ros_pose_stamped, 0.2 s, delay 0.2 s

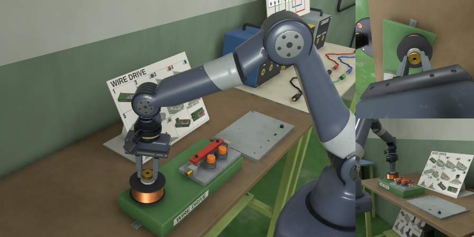R 483 304 125, 0 0 -100, 83 55 0, 31. Base. Camera -40 824 719, 55 -67 -49, -76 -65 4
pose: {position: {x: 0.4828, y: 0.3044, z: 0.1248}, orientation: {x: 0.474, y: 0.881, z: 0.001, w: 0.001}}
gripper: {position: 0.0311}
base: {forward: 0.0000, left: 0.0000, turn_left: 0.000}

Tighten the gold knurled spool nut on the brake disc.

pose: {position: {x: 0.4828, y: 0.3047, z: 0.1249}, orientation: {x: 0.810, y: 0.586, z: 0.003, w: 0.002}}
gripper: {position: 0.0000}
base: {forward: 0.0001, left: 0.0001, turn_left: 0.000}
